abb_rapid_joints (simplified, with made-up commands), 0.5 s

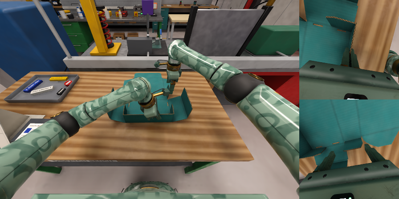R joints 87 12 -74 53 113 -116 -13, 613 -119 95, -1 0 -100, 100 1 -1, 92. L joints 61 16 -64 103 96 -103 18, 424 -45 59, 1 -41 -91, -100 -1 0, 3. Torso joints 323. Base. Head 0 48. Camera 150 1 497, 67 0 -75, 0 -100 0
T_ROB_R: MoveAbsJ [86.7,11.9,-74.0,52.6,112.7,-116.2,-13.0], v10, fine, tool0;
T_ROB_R: g_MoveTo 92.3;
T_ROB_L: MoveAbsJ [61.1,15.5,-64.5,103.1,95.7,-103.3,17.7], v10, fine, tool0;
T_ROB_L: g_MoveTo 2.7;
Set_torso [322.7];
Set_base [0.0,0.0,0.0];
Set_head [0.0,48.3];

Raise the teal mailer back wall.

T_ROB_R: MoveAbsJ [81.6,11.1,-73.8,50.9,105.1,-109.3,-17.7], v150, fine, tool0;
T_ROB_L: MoveAbsJ [60.5,15.5,-64.4,102.4,95.4,-103.0,16.5], v10, fine, tool0;
T_ROB_L: g_MoveTo 0.0;
Set_base [0.1,-0.1,0.0];
